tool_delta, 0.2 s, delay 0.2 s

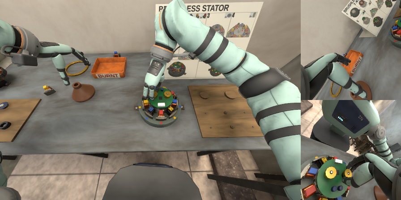R 9 285 211, 0 100 0, -58 0 -82, 22, tips 12 21 104, 21 55 105, 5 56 105. L -247 229 263, 0 100 0, -31 0 -95, 81, tips 13 10 103, 18 -89 104, 3 -90 105. Base. Head 3 41. Camera 1232, -1 84 54, 100 1 0

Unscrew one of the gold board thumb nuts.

R500500500500500598507t501497500i500504500m500504500 L501500499500500500500 E500500
